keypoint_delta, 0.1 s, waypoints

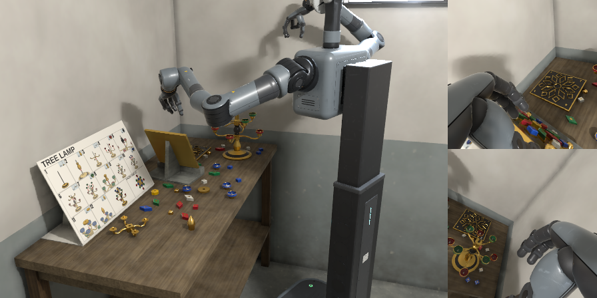R 334 168 2081, -1 100 -1, -82 -1 57, 58, tips 17 10 123, 27 84 124, 6 84 124, -13 40 66. L -217 459 1792, 30 92 23, 61 0 -79, 47, tips 17 -15 124, 26 -78 125, 6 -78 125, -13 -41 66. Base. Camera 810, -1 34 94, 100 2 0

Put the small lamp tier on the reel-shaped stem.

R500500498497500503504500498t500501500i500499500m500500500r500500500 L487535434498502497483504498t500503500i500497500m500497500r500500499 B500500501
